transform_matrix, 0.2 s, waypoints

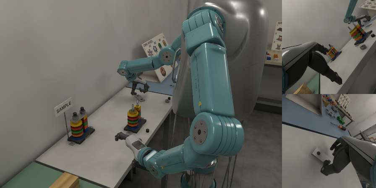R 428 -345 29, 1 0 -100, -71 -71 0, 28, tips 16 17 107, 16 78 108, 7 44 74. L 274 250 82, 55 -33 -77, -66 40 -64, 96, tips 15 12 123, 21 -106 124, 4 -106 125. Base. Camera -36 970 710, 30 -85 -44, -94 -33 0
right matrix: 0.709 -0.705 0.006 0.428 -0.705 -0.709 0.000 -0.345 0.005 -0.004 -1.000 0.029; gripper: 0.028; thumb: 0.016 0.017 0.107; index: 0.016 0.078 0.108; middle: 0.007 0.044 0.074
left matrix: -0.516 -0.658 0.549 0.274 -0.856 0.396 -0.332 0.250 0.001 -0.641 -0.768 0.082; gripper: 0.096; thumb: 0.015 0.012 0.123; index: 0.021 -0.106 0.124; middle: 0.004 -0.106 0.125
base: 0.000 0.000 0.000

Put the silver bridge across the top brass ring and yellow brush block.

right matrix: 0.704 -0.710 -0.003 0.428 -0.710 -0.704 0.001 -0.346 -0.003 0.002 -1.000 0.030; gripper: 0.027; thumb: 0.016 0.020 0.106; index: 0.016 0.078 0.109
left matrix: -0.503 -0.664 0.554 0.274 -0.865 0.384 -0.324 0.250 0.002 -0.642 -0.767 0.082
